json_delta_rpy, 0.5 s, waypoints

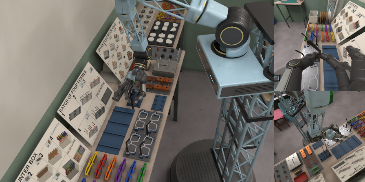R 519 -66 229, 33 75 -58, 91 -41 -1, 3, tips 0 -15 175, 30 95 176, 0 12 177, -30 95 176. Camera 528 1028 1390, -2 -71 -71, -99 10 -7

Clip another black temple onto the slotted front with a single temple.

{"arm": {"position": {"x": 3.6, "y": 55.3, "z": -58.9}, "grip": 0.00, "thumb": {"thumb_x": 0.0, "thumb_y": 8.5, "thumb_z": -3.2}, "index": {"index_x": 0.0, "index_y": -0.2, "index_z": 0.1}, "middle": {"middle_x": 0.0, "middle_y": -14.6, "middle_z": -6.1}, "ring": {"ring_x": 0.0, "ring_y": 0.1, "ring_z": -0.1}}}
